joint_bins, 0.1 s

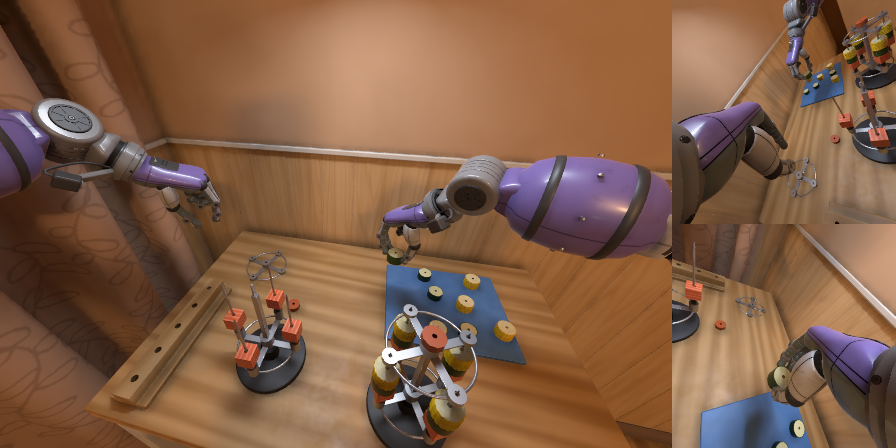R joints 101 51 -92 103 78 -52 17, 516 -130 179, 0 0 -100, 78 62 0, 29, tips 15 25 124, 24 69 125, 6 69 125, -10 43 56. L joints -54 120 64 82 139 -57 -63, 524 261 261, 13 -10 -99, -36 92 -14, 10, tips 15 -29 124, 15 -65 125, 7 -43 74, -10 -40 66. Torso joints 519. Base. Camera 116 0 532, 82 0 -57, 0 -100 0

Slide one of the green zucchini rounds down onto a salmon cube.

132 125 131 134 127 122 136 39 128 128 128 128 128 128 128 128 128 128 128 128 128 128 128 128 128 128 128 26 128 128 128 128 128 128 128 128 128 128 128 128 128 128 128 128
